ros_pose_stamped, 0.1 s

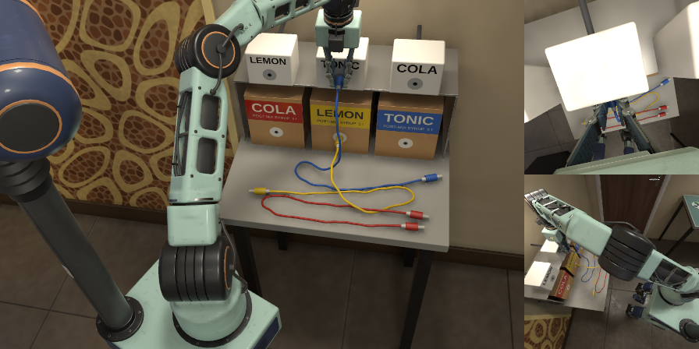R 660 94 1105, 9 4 -100, 38 -92 0, 19. Base. Camera -243 -425 1960, 49 44 -75, 58 -81 -10
pose: {position: {x: 0.6597, y: 0.0940, z: 1.1048}, orientation: {x: -0.980, y: -0.196, z: -0.046, w: 0.009}}
gripper: {position: 0.0188}
base: {forward: 0.0000, left: 0.0000, turn_left: 0.000}

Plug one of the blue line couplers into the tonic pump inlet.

pose: {position: {x: 0.6577, y: 0.0939, z: 1.1060}, orientation: {x: -0.979, y: -0.197, z: -0.048, w: 0.010}}
gripper: {position: 0.0000}
